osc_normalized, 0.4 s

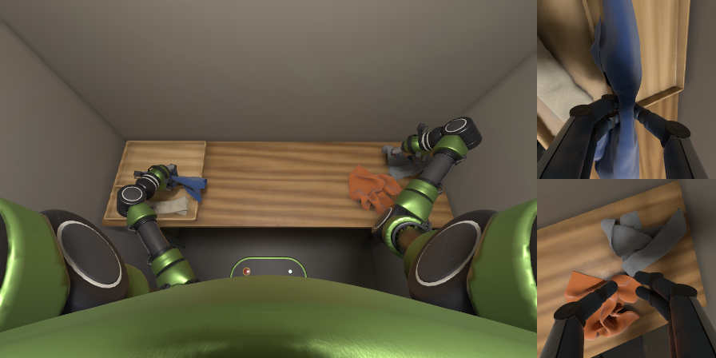R 524 -518 144, 13 -17 -98, -27 -95 13, 23, tips 0 -21 146, 12 19 147, -12 19 147. L 457 361 107, 40 -7 -91, 87 -28 41, 0, tips 0 9 143, 12 -4 144, -12 -3 146. Base. Head 0 66. Camera 93 -1 918, 41 0 -91, 0 -100 0

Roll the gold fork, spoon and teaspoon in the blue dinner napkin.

[0.000, 0.000, 0.000, 0.000, 0.000, 0.000, 0.64, 0.000, 0.000, 0.000, 0.000, 0.000, 0.000, 0.000, 0.000, 0.000, -0.005, 0.373, -0.089, -0.014, -0.056, 0.164, 1.00, 0.000, 0.000, 0.000, 0.000, 0.000, 0.000, 0.000, 0.000, 0.000, 0.000, 0.000, 0.000, 0.000, 0.000]
